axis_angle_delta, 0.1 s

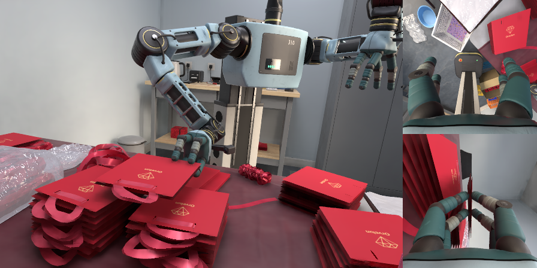R 406 -529 855, 70 -71 -7, 5 -5 100, 2, tips 19 -9 130, 19 9 130, -19 9 129, -19 -9 130. L 475 -14 1038, 0 0 -100, 0 -100 0, 112, tips 19 66 131, 19 -66 131, -19 -66 131, -19 66 131. Camera 893 -769 1057, -84 48 -25, 48 87 6

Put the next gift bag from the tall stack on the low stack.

right position: 1.6 2.5 -0.1; rotation: 0.20 0.15 0.97 2.3; gripper: 0.0; thumb: 0.0 0.9 -0.4; index: 0.0 -1.4 -0.7; middle: 0.0 -1.3 -0.6; ring: 0.0 1.3 -0.7
left position: 0.0 0.0 0.0; rotation: -0.92 -0.29 -0.26 0.1
